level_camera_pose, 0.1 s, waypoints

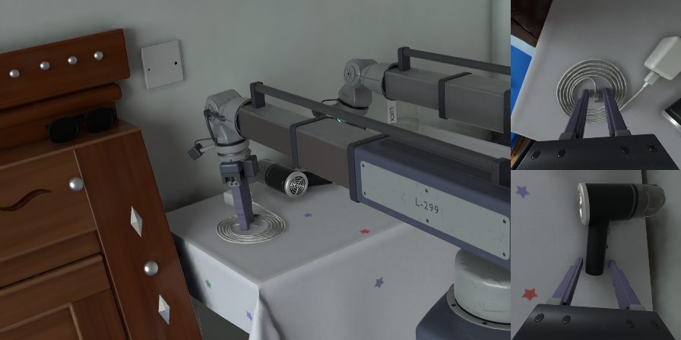R 105 651 1670, -31 94 11, -31 -21 93, 49. L -85 664 1483, 7 100 -2, 27 0 96, 26. Camera 678, -4 35 94, 99 10 0
R526663667469594511469479593049 L479666621507600498527500596026

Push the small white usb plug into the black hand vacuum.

R526663667469594511468478592043 L479666621507600498527500596023
